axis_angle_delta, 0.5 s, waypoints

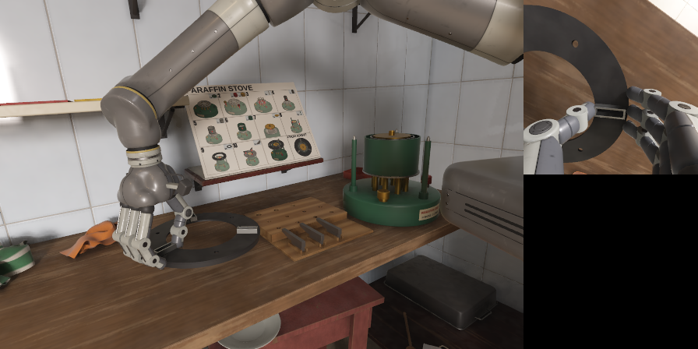R 328 625 77, 3 -3 -100, -75 67 -4, 47, tips 0 -35 176, 30 32 178, 0 36 178, -30 32 178. Base. Camera -228 487 355, 96 -12 -25, -14 -99 -6

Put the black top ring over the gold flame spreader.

position: 2.9 -13.3 14.2; rotation: -0.63 -0.33 0.70 0.8; gripper: 3.2; thumb: 0.0 2.0 -0.6; index: 0.0 -0.8 -0.2; middle: 0.0 -1.4 -0.3; ring: 0.0 -0.8 -0.2
base: 0.0 0.0 0.0
